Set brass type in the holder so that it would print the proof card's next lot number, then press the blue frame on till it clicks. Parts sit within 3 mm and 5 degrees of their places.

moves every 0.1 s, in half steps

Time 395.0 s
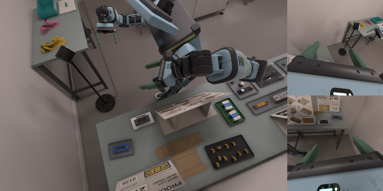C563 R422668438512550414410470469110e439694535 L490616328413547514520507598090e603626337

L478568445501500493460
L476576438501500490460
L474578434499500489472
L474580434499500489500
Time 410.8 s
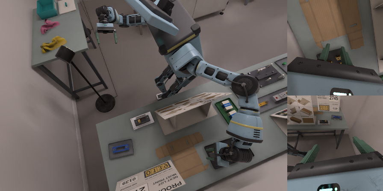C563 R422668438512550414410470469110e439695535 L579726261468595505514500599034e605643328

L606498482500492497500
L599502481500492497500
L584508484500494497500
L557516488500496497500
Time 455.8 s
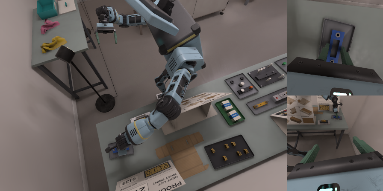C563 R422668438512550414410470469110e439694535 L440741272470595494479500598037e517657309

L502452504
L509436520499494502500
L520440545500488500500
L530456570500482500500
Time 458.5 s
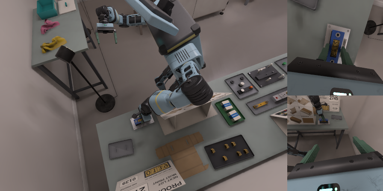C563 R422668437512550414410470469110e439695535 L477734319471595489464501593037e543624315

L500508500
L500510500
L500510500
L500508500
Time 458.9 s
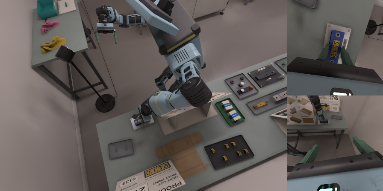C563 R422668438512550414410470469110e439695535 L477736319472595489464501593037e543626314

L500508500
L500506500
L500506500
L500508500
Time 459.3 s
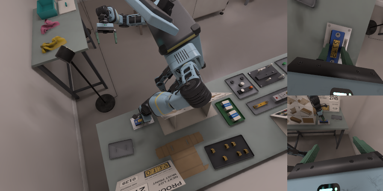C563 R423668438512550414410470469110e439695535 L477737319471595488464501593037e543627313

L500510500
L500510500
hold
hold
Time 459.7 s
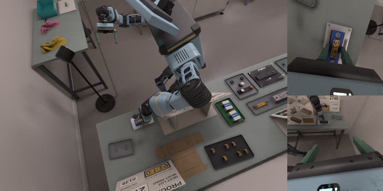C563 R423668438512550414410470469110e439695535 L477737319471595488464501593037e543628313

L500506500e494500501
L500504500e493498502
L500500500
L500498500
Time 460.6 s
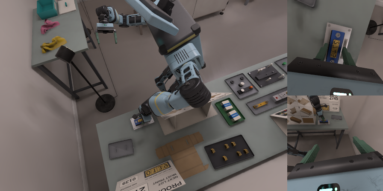C563 R422668438512550414410470469110e439694535 L477737319472595488464501593054e542627314

hold
L500486500
L500462500
L494436498
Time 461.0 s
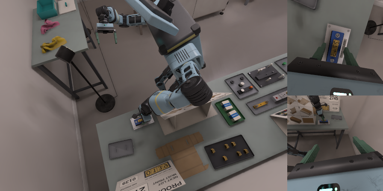C563 R422668437512550414410470469110e439694535 L477733319471595488464501593058e544624315

L487418494
L478410492
L474412491
L476424491
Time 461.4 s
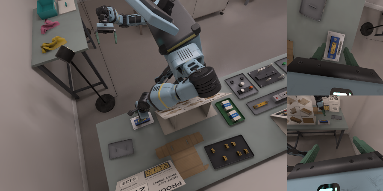C563 R422668438512550414410470469110e439694535 L473714317471595488464501593058e551617320

L481442492
L487464494
L494486498
hold
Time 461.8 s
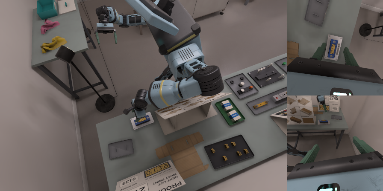C563 R422668438512550414410470469110e439694535 L470705316472595489464500593058e553616321

hold
hold
hold
hold
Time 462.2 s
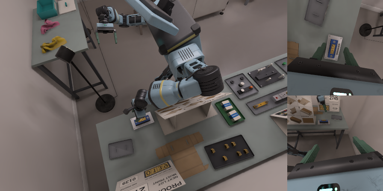C563 R422668438512550414410470469110e439694535 L470705316472595489464501593058e553616321

hold
hold
hold
hold
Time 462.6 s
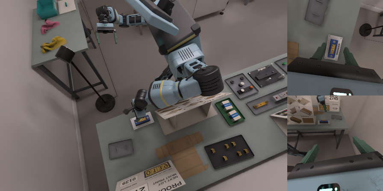C563 R422668438512550414410470469110e439694535 L470705316472595489464501593058e553616321

done
